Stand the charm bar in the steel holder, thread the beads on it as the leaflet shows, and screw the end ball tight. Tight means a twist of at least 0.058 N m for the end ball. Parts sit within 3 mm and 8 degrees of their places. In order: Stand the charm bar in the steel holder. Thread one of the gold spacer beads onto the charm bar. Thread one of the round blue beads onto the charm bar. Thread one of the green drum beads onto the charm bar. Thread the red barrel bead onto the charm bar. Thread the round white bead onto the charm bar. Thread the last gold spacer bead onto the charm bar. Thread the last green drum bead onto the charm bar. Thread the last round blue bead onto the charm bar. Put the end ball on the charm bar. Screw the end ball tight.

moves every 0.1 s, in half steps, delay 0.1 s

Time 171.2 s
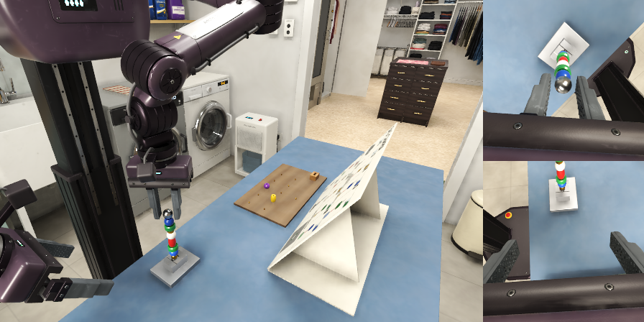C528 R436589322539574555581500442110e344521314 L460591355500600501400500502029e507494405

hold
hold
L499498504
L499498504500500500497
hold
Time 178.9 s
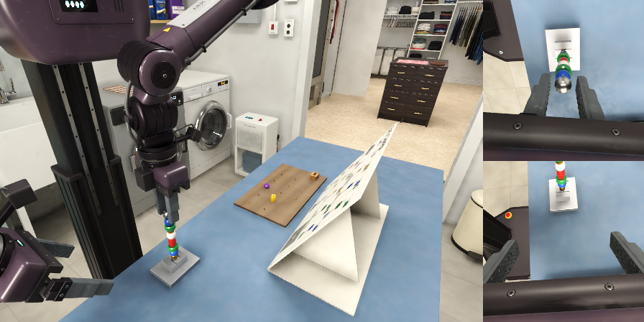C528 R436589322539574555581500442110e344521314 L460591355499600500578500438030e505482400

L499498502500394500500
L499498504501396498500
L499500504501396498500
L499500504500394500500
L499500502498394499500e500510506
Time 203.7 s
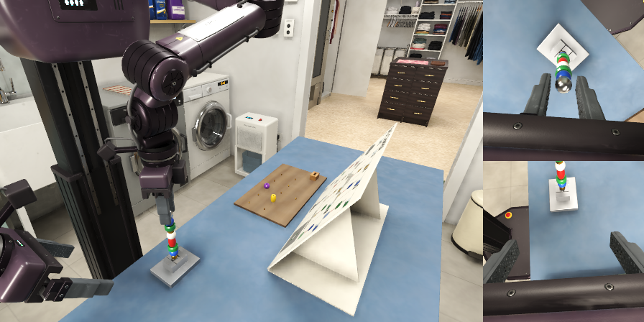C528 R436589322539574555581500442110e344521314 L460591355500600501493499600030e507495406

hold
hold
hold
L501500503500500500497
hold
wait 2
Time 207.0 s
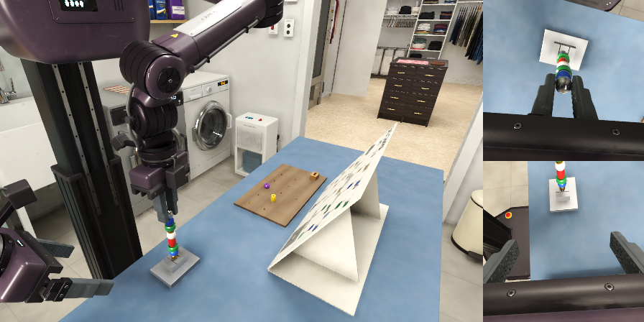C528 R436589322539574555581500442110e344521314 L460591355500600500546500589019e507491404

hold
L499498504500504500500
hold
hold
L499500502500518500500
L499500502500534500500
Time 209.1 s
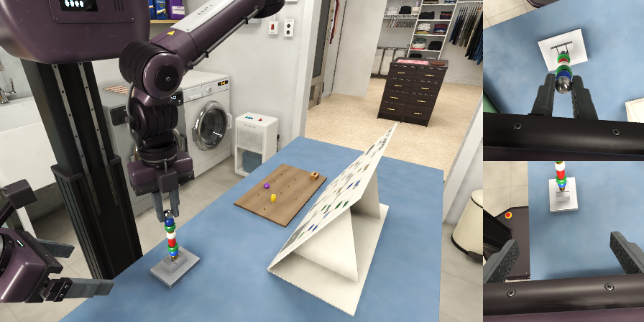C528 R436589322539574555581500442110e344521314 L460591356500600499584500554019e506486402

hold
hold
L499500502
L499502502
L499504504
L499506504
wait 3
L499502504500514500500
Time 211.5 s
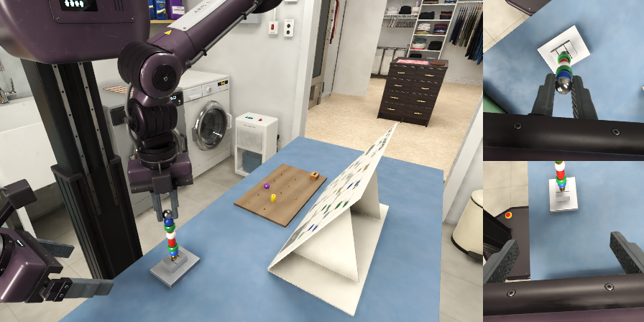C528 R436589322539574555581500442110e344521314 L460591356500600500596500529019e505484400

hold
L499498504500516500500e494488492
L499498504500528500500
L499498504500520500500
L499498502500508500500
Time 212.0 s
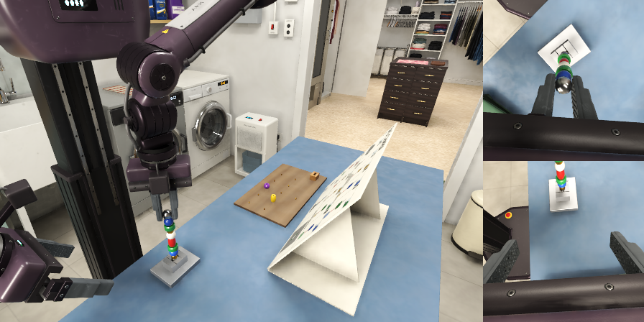C528 R436589322539574555581500442110e344521314 L460591355500600500599500517019e505482399

L501498503
hold
hold
hold
L499498504498516499500
L499498504498528499500
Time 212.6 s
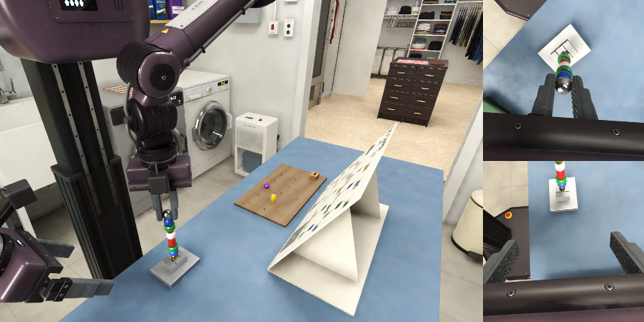C528 R436589322539574555581500442110e344521314 L460591355500600500599500513019e505481399

L499498502500520500500
L499498502
L499498502500502500500
hold
L499498504500502500500
L499498504500516500500
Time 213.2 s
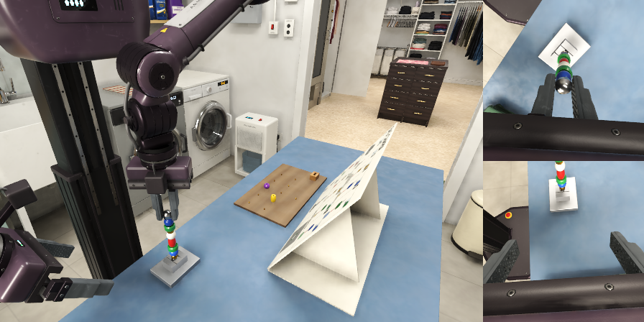C528 R436589322539574555581500442110e344521314 L460591355500600500600500501019e504480398

L499498502500528500500
L499498502500520500500
hold
hold
L501498504498516499500
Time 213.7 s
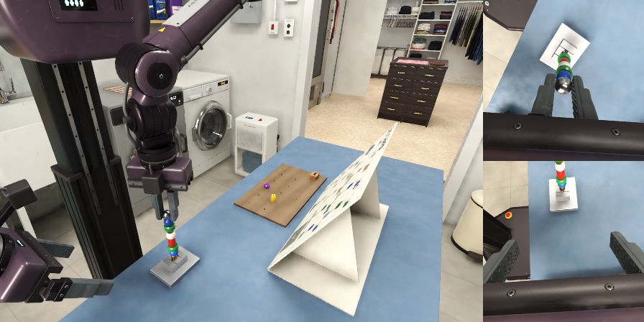C528 R436589322539574555581500442110e344521314 L460591355500600500599500487019e503479397

L501498504498530499500
L499498504500522500500
L499498502500508500508
L499498502
hold
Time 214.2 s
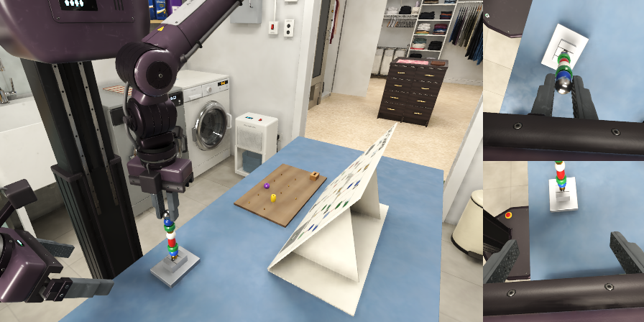C528 R436589322539574555581500442110e344521314 L460591356500600500596500473019e503477397

hold
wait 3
L499498502500514500500
L499498502500528500500
L499498502500522500500
hold
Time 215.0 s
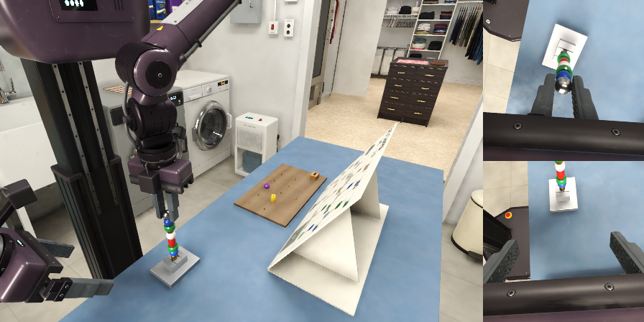C528 R436589322539574555581500442110e344521314 L460591355500600500593500463020e503476396

hold
L499498504499516502500
L501498504499528502500
L501500504500520500500
hold
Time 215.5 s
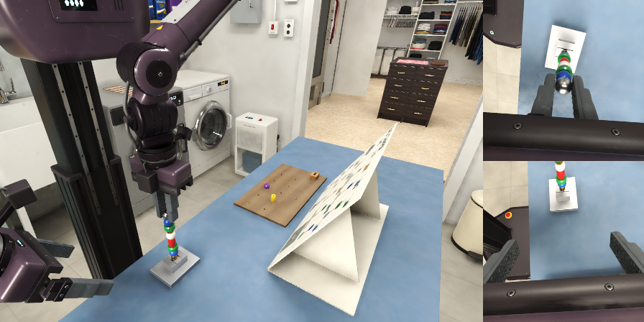C528 R436589322539574555581500442110e344521314 L460591356499600500587500451019e502475396

hold
hold
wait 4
L499500502500500500526
hold
hold
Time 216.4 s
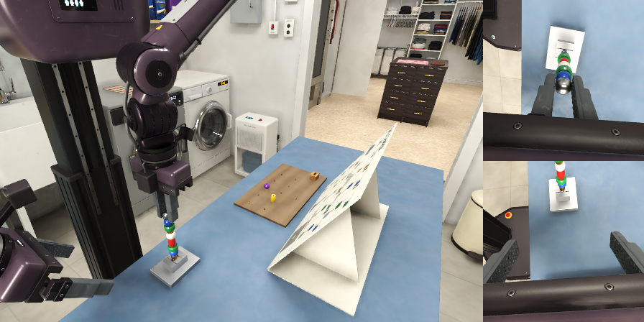C528 R436589322539574555581500442110e344521314 L460591355499600500586500448020e502475396

hold
hold
hold
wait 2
L501492504500500500540
L501482504500500500540
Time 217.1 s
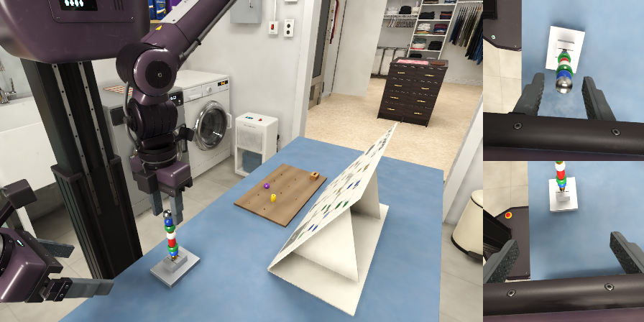C528 R436589322539574555581500442110e344521314 L460591356499600500585500448045e502475396

L501472504498500499540
L501464504498500499540
L502452507500500500540
L506446513502500501540
L513450523500500500535
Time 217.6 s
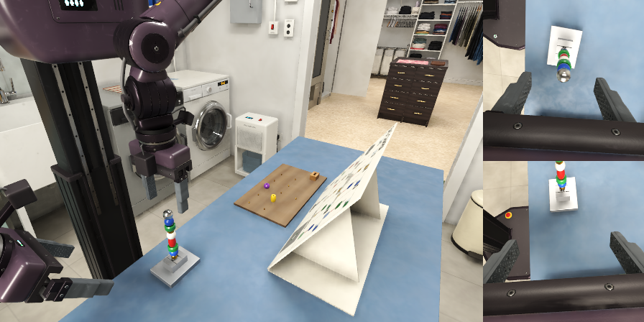C528 R436589322539574555581500442110e344521314 L461581356499600499585500448082e504469398

L522462535
L528474543e522472535
L533482547
L533484547
L531484546
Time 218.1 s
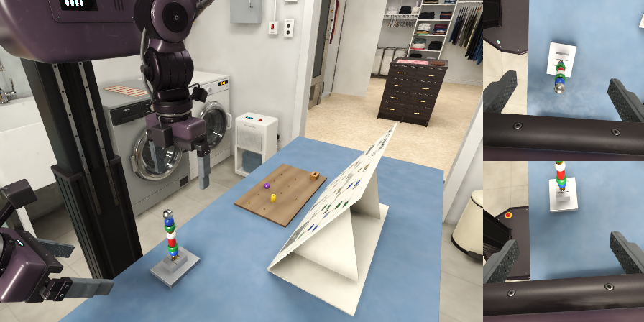C528 R436589322539574555581500442110e344521314 L468573366500600499585500448110e510460407

L528488543
L522490535
L516492527
L513494519
L507496511
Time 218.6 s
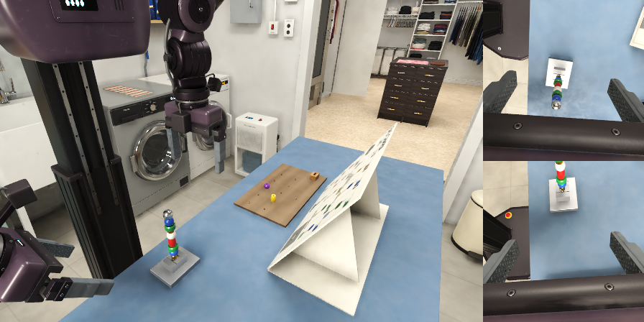C528 R436589322539574555581500442110e344521314 L474570375500600499585500448110e515457418

hold
hold
hold
hold
hold
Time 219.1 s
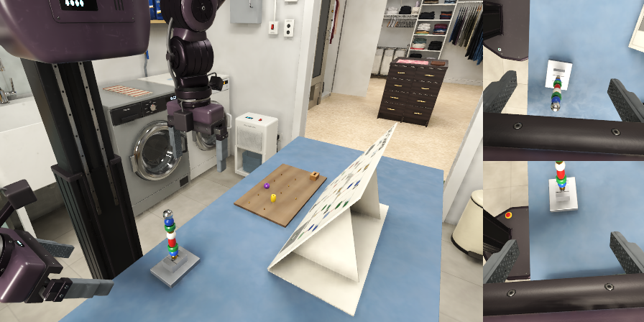C528 R436589322539574555581500442110e344521314 L475570376500600499585500448110e516456419

hold
hold
hold
hold
hold
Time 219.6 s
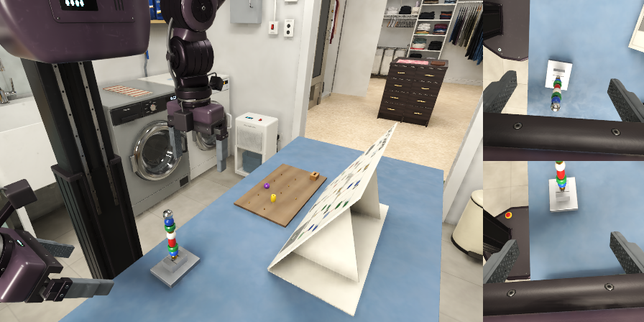C528 R436589322539574555581500442110e344521314 L475570376500600499585500448110e516456419

done
